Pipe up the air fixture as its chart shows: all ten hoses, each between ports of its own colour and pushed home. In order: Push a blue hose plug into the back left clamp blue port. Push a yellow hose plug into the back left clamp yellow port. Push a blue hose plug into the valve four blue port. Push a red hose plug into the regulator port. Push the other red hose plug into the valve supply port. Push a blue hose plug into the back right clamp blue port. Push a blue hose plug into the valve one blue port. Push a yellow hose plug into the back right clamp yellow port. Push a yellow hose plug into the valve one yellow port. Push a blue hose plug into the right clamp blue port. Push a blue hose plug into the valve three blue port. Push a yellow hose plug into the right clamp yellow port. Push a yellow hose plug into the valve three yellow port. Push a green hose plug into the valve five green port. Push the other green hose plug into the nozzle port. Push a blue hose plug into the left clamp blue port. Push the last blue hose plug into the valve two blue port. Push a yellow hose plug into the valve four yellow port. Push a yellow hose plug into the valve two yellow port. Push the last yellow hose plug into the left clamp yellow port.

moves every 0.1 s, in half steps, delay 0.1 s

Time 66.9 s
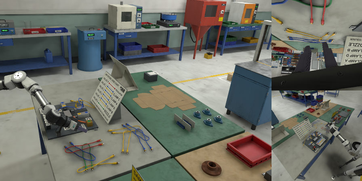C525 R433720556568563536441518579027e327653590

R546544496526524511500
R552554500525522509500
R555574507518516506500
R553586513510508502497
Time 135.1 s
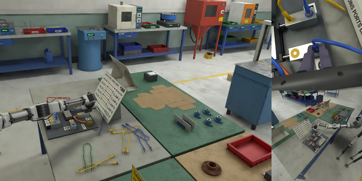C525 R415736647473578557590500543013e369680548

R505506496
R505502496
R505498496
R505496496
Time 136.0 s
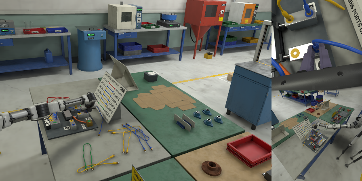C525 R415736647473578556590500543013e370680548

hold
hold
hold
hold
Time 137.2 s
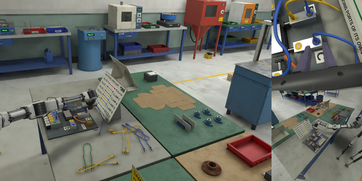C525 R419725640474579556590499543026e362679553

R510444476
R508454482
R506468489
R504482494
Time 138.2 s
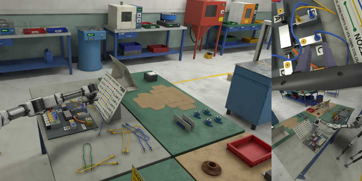C525 R421713635474579556590500543026e361675554

R499502492 B502504500
R498502490 B502505500
R499502487 B503506500
R498500486 B503507500
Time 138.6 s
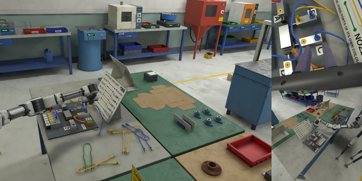C525 R421713635474579556590500543026e359677556

R498500484 B504508500
R499502481 B504509500
R499500477 B505510500
R498500475 B505511500
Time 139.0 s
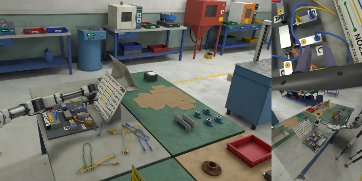C525 R421713635474579556590499543026e357679561

R498500475 B505512500
R499502472e486504504 B505513500
R499502470 B506514500
R496500469 B507514500
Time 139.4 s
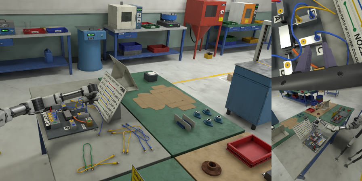C525 R421713635474579556590499543026e354680567

R498500468 B507515500
R499500466 B507515500
R499500466 B507516500
R496500465 B507516500
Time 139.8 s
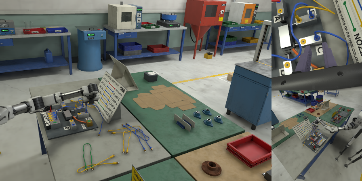C525 R421713635474579556590499543026e352683574

R496500465 B507517500
R496500465 B507517500
R496500465 B507517500
R498502464 B508516500
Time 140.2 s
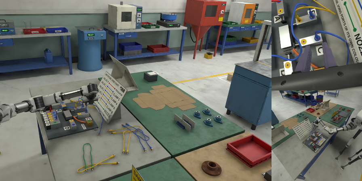C525 R421713635474579556590499543026e350686581

R498500464e494506500 B508516500
R499500466e492502501 B507516500
R497500467e491494504 B507516500
R497500467e490486506 B507516500
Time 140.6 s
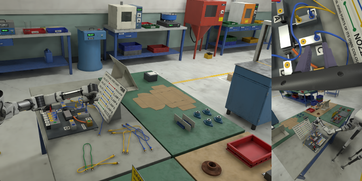C525 R421713635474579556590499543026e349687588

R497498467e489474511 B507515500
R498502468e489472511 B506515500
R497500471e491474510 B506514500
R499500472e494476507 B506513500
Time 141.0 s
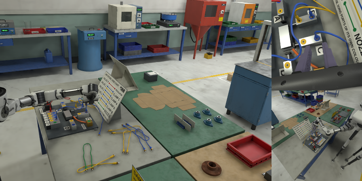C525 R421713635474579556590499543026e347681597

R499500472e496478506 B506512500
R500500474e496480506 B505512500
R497500477e496484506 B504511500
R497500482e497486503 B504509500
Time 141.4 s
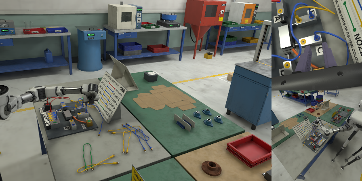C525 R421713635474579556590499543026e347678604

R499498481e499486503 B504508500
R499500483e499488503 B504507500
R499502487e501492502 B503507500
R499500492e500492500 B502505500
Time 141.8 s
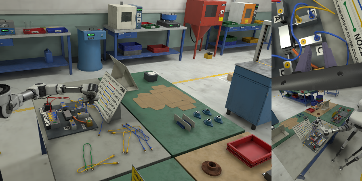C525 R421713635474579556590499543026e347675607

R499498492e500494500 B501504500
R500500494
R500500496 B501501500
hold
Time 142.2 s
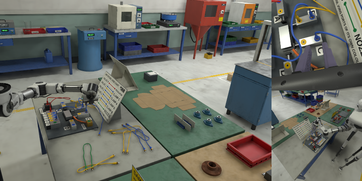C525 R421713635474579556590500543026e347675608

hold
hold
R502498499
R508494494492502497500e499486503
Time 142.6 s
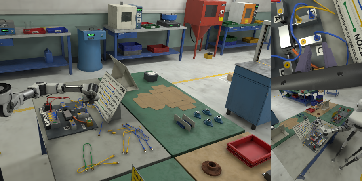C525 R421713635474579556590500543026e347674609

R516490487484506494500e498470505
R524484479476508490500e498462505
R530480473471510488500e502464504
R535482470466512486500e499468503
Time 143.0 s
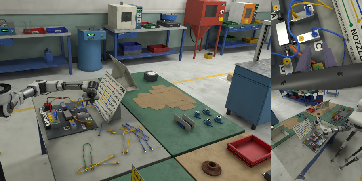C525 R426710631482587545592500538026e347668609

R535486470464512487500e503472501
R532488472465512489500e504474500
R531492470465510489500e504480500
R528496469465510489500e506494500
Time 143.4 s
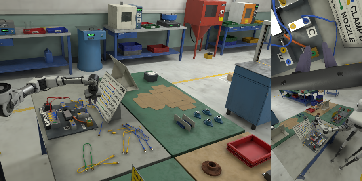C525 R432708626491596526595500531026e348663610

R526498470465510489500
R526498470466510490500
R524504469464510491500
R523504471464510491500
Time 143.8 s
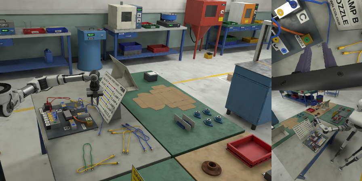C525 R438708619500600499597500524026e350666609

R520506474465510493500
R518510475465510493500
R516514476465510493500
R512518478463508494500e516524491
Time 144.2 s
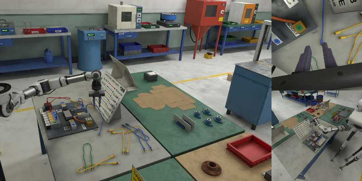C525 R442710614505597474599500517026e354672607

R512522478464508496500
R511526480464508496500
R511532480464508496500
R511536480464508496500
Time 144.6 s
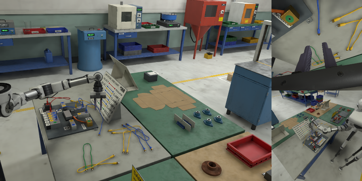C525 R444714610506588453599500512026e359677605

R513544479464508497500
R513556475465508499500
R515570468469508498503
R512584460480506498500
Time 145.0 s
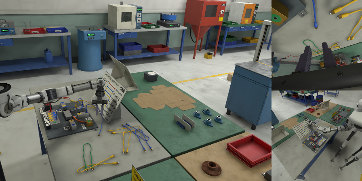C525 R446724606504573432600500506026e368684599

R507590460491502499500
R503576466e497536488
R502554478500500500503e493524494
R500528489500500500496
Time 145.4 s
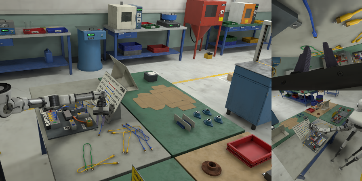C525 R448740598503568427600500504029e369692596

hold
hold
R500498500500500500506
hold
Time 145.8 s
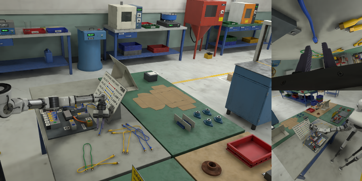C525 R448742597503568427600500504025e369692595

R500500500
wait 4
R500504496500502500503
R499508492
R499514487500504500494
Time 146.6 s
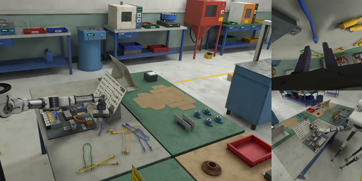C525 R448743597502568427600500503028e369693595

R498516486500506500500
R497518482500506500500
R497518482500504500500
R499518483
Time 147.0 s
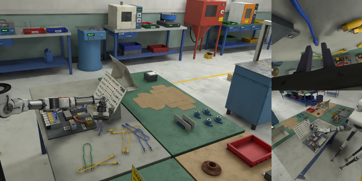C525 R447746594500568427600500500022e369695594

R500516485
R501514487
R500512489
hold
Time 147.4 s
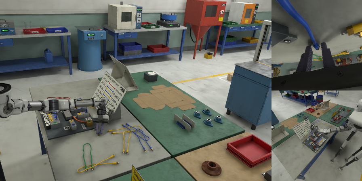C525 R448749591500568427600500500022e368697594

hold
hold
R499502498500502500479
hold
hold
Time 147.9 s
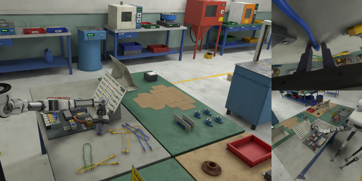C525 R447749591500568427600500499022e368697594

hold
hold
hold
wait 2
R499478498
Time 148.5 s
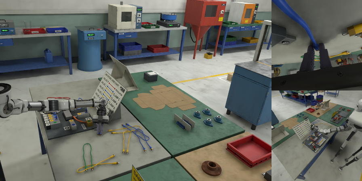C525 R447749590499568427600500499013e368697594

R497450499
R498418501e483472522
R499402503500498500500
R499396507502496495500
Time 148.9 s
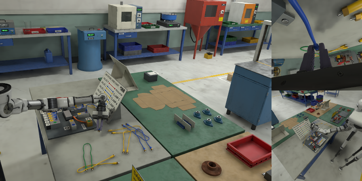C525 R447735590500569427600500500013e365693597

R495398513502492488500
R488402524505486481500
R483408533508480477500e431486531
R482418540511478474500
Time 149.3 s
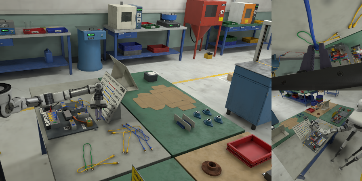C525 R445715595514571431599488508013e354690603

R481426543513480473500
R480436545516482472500
R478444546519482473500
R474454547522482476500
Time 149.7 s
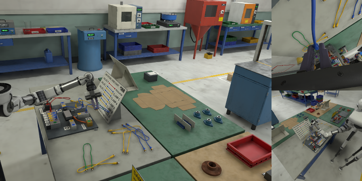C525 R441702604537573443593468519013e340689606

R472464548523484477500e434502508
R470474553525488477500e437504505
R469484556527492476500e441510499
R467490557530494479500
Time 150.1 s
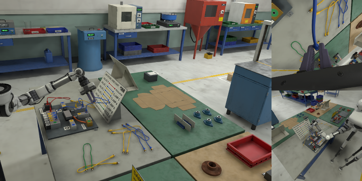C525 R435696614554574460584450520013e328690607

R465494556531494481500
R464496554534496484500
R464498554535498485500
R464498554537500489500e454504493
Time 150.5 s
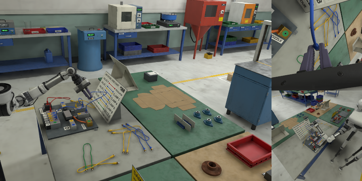C525 R427695627564574482576435506013e318694605

R462498555536500492500e456502492
R462496555536502494500e460500493
R464496554537504495500e465500493
R466498553538506497500e467498494
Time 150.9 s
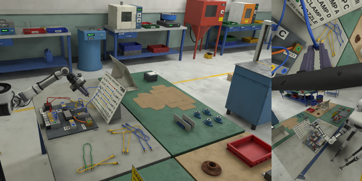C525 R420694636567574498574433490013e309694603

R467498551537506500500e469498493
R464500549536506504500e470496495
R463500548537508506500e470494495
R465498547535510507500e472492494
